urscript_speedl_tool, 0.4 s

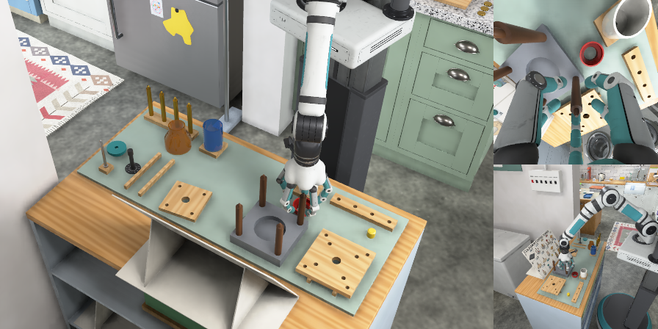R 159 1202 1063, 1 100 0, 85 -1 -53, 57, tips 0 -36 147, 35 -11 146, 22 29 146, -21 30 147, -34 -11 147. Base. Camera 1333, 1 71 70, 100 -2 0

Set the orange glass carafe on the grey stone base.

speedl(in_tool([0.006, -0.029, -0.140, 0.03, 0.01, 0.00]), a=5)
rq_move(163)
set_thumb([0.000, 0.000, 0.000])
set_index([0.000, 0.000, 0.000])
set_middle([0.000, 0.000, 0.000])
set_ring([0.000, 0.000, 0.000])
set_little([0.000, 0.000, 0.000])
set_base([0.000, 0.000, 0.000])
